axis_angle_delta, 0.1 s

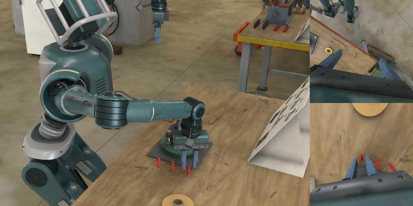R 454 -283 46, 0 0 -100, -99 -13 0, 24. L 326 328 295, 0 0 -100, 0 100 0, 110. Base. Camera 371 -1418 822, -3 90 -44, 100 4 2

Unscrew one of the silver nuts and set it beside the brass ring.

right position: 0.2 1.0 2.6
left position: 0.0 0.0 0.0
